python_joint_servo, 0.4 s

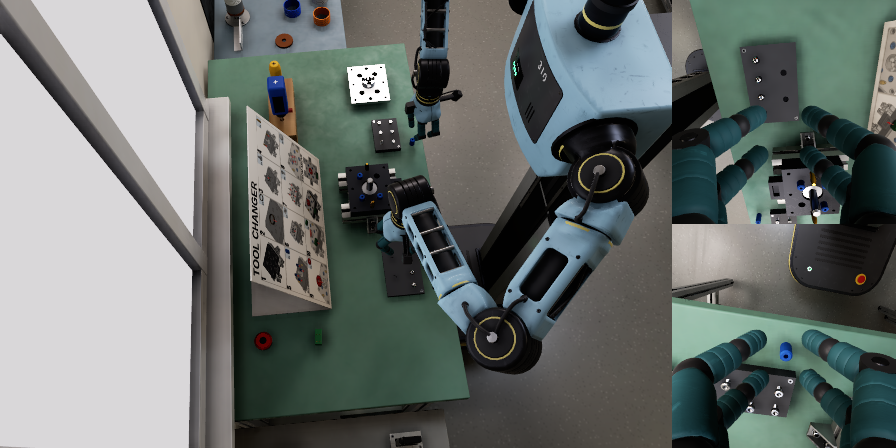R joints 49 63 -113 125 33 -60 -17, 220 -222 906, 0 0 -100, -19 98 0, 26, tips 19 -21 131, 19 21 131, -19 21 131, -19 -21 131. L joints 55 50 -88 124 -122 82 71, 333 144 1017, 0 0 -100, 100 -8 0, 26, tips 19 21 131, 19 -21 131, -19 -21 131, -19 21 131. Torso joints 918. Base. Camera 482 577 2106, -1 -41 -91, -100 8 -2
right.servo_j([0.853, 1.095, -1.969, 2.185, 0.572, -1.046, -0.302])
right.gripper.move(0.026)
right.move_thumb(0.019, -0.021, 0.131)
right.move_index(0.019, 0.021, 0.131)
right.move_middle(-0.019, 0.021, 0.131)
right.move_ring(-0.019, -0.021, 0.131)
left.servo_j([0.969, 0.874, -1.542, 2.158, -2.138, 1.431, 1.240])
left.gripper.move(0.026)
left.move_thumb(0.019, 0.021, 0.131)
left.move_index(0.019, -0.021, 0.131)
left.move_middle(-0.019, -0.021, 0.131)
left.move_ring(-0.019, 0.021, 0.131)
torso.move(0.918)
base.move(0.000, 0.000, 0.000)

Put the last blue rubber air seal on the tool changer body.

right.servo_j([0.820, 1.050, -1.970, 2.116, 0.550, -1.010, -0.290])
right.move_thumb(0.019, -0.021, 0.132)
right.move_index(0.019, 0.022, 0.131)
right.move_ring(-0.019, -0.020, 0.131)
